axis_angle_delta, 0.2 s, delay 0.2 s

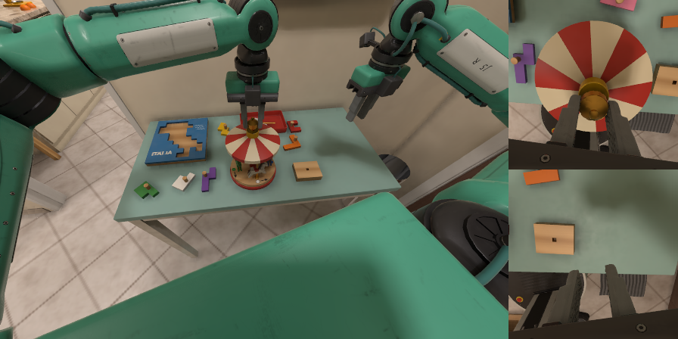R 386 -431 230, 0 0 -100, -5 -100 0, 27. L 466 -160 223, 0 0 -100, -34 -94 0, 28. Camera 123 -30 512, 55 -22 -81, -37 -93 0

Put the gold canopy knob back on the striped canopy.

right position: 0.0 0.0 0.0
left position: 0.1 0.0 -0.2; gripper: 2.0
